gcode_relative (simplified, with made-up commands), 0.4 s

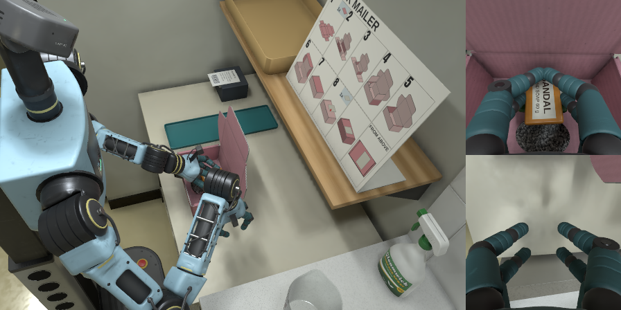R 420 -158 937, 18 2 -98, 98 7 18, 34, tips 18 -25 131, 19 25 131, -19 25 131, -19 -25 131. L 436 71 873, 81 -1 -59, 0 -100 0, 0, tips 19 5 130, 19 -5 131, -19 -29 131, -19 29 131. Base. Camera 201 -649 1906, 24 58 -78, 95 -32 6

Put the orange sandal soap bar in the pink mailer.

T1 G91 G1 X0.0 Y0.0 Z0.0 A0.0 B0.0 C0.0 S34.7
T2 G91 G1 X0.7 Y0.5 Z-0.8 A0.1 B-0.1 C0.1 S0.0
T2 M100 (thumb) 0.0 3.5 1.3
T2 M100 (index) 0.0 -3.7 2.3
T2 M100 (middle) 0.0 -2.3 1.0
T2 M100 (ring) 0.0 2.4 1.0
